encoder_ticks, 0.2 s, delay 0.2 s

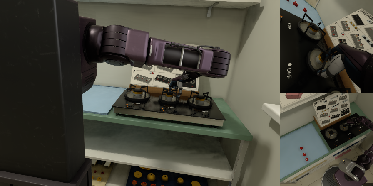R joints 63 76 -75 83 120 -47 -56, 496 -367 112, 9 7 -99, 71 70 11, 34, tips 13 7 105, 13 70 106, 5 37 59, -8 34 52, -18 34 47. Torso joints 714. Base. Camera -439 -309 417, 94 13 -33, 16 -99 6
2766,2912,1193,2991,3414,1517,1416,34,13,7,105,13,70,106,5,37,59,-8,34,52,-18,34,47,714,0,0,2048

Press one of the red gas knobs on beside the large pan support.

2777,2917,1197,2998,3406,1505,1430,33,13,8,105,13,71,106,5,36,63,-8,34,54,-18,33,48,714,0,0,2048
